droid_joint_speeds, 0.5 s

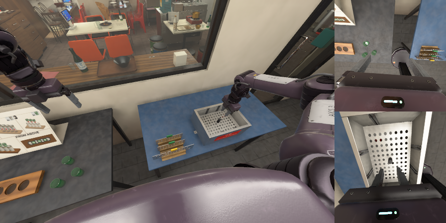R joints 92 63 -124 67 -59 13 5, 480 -523 211, 0 0 -100, -100 -4 0, 36. L joints 142 41 -145 93 -73 35 129, 514 328 482, 0 0 -100, 0 -100 0, 110. Torso joints 897. Base. Camera 129 -19 840, 58 -15 -80, -24 -97 0

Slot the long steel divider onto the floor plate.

[0.01, 0.09, 0.07, 0.34, -0.02, -0.19, 0.20, 0.67, 0.00, 0.00, 0.00, 0.00, 0.00, 0.00, 0.00, 0.00, 0.000, 0.000, 0.000, 0.000]
